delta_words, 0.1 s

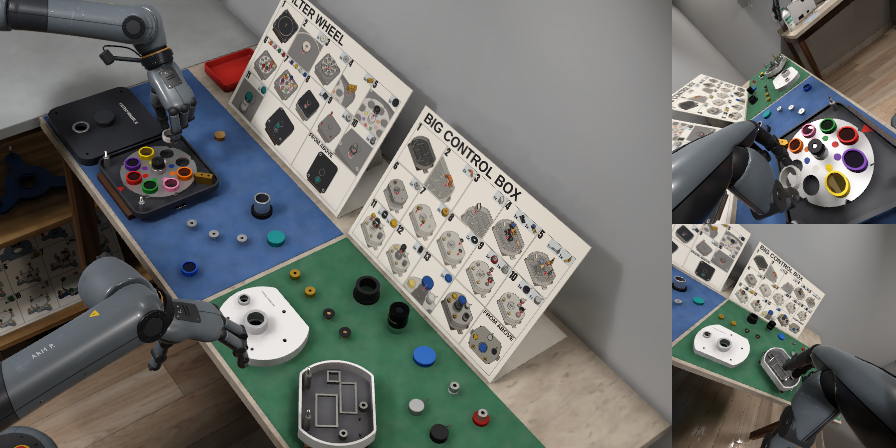R -115 1107 811, 0 100 0, 94 0 35, 96, tips 17 -13 122, 29 106 123, 6 107 125, -18 107 121. L -235 1232 1450, 0 100 0, -67 0 74, 14, tips 16 -24 123, 25 -66 125, 6 -44 63, -13 -42 57. Base. Camera 2180, 6 71 70, 100 -8 0

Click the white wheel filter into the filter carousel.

R right 0 L left 8 down 14 near 4 tipaway 0 close 14t502492499i499508498m500500500r500501500 B500500500
